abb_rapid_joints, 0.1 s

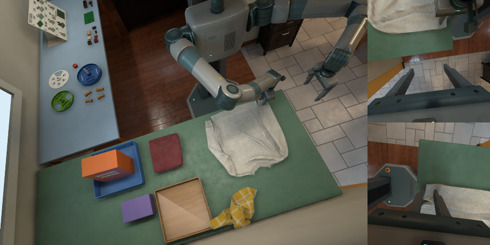R joints 91 -15 -115 100 86 -65 28, 382 191 14, 1 0 -100, 100 -4 1, 31. L joints 101 68 -98 120 95 -90 -37, 494 380 198, 0 0 -100, -100 -1 0, 100. Torso joints 688. Base. Camera 898 -292 1244, -40 -4 -91, 27 95 -16
T_ROB_R: MoveAbsJ [91.4,-14.9,-115.1,99.9,86.1,-64.7,27.7], vmax, fine, tool0;
T_ROB_R: g_MoveTo 31.2;
T_ROB_L: MoveAbsJ [101.0,67.9,-97.6,120.5,94.6,-90.1,-37.3], vmax, fine, tool0;
T_ROB_L: g_MoveTo 99.6;
Set_torso [688.4];
Set_base [0.0,0.0,0.0];

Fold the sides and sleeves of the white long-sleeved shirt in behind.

T_ROB_R: MoveAbsJ [91.1,-14.8,-115.2,99.6,86.3,-64.5,27.6], vmax, fine, tool0;
T_ROB_R: g_MoveTo 31.0;
T_ROB_L: MoveAbsJ [101.0,67.9,-97.6,120.4,94.6,-90.1,-37.4], vmax, fine, tool0;
Set_base [-0.2,0.0,0.0];
